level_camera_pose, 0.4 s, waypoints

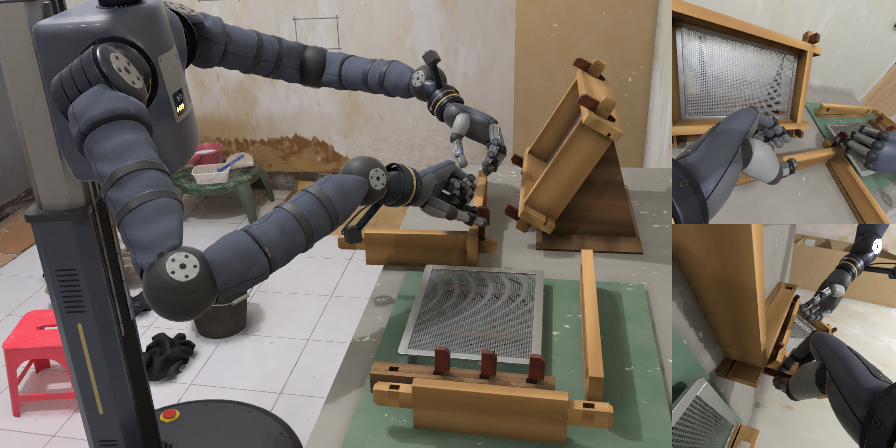R 190 504 1114, 85 50 -15, 20 -5 98, 0, tips 16 37 125, 16 55 126, 7 45 64, -10 42 57, -21 41 53. L 212 474 1290, -20 57 -79, -97 0 25, 24, tips 15 -28 124, 21 -67 125, 4 -67 125, -13 -67 122, -28 -69 109. Camera 1413, -3 41 91, 100 8 0
R547626528585550485520495598000t500500500i500500500m500500500r500500500l500500500 L553619573480557421403500525024t500500500i500500500m500500500r500500500l500500500

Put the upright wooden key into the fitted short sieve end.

R547628529585550486520494598000t500508497i501491497r500499500l501500500 L553619573479557421403500525024r500499500
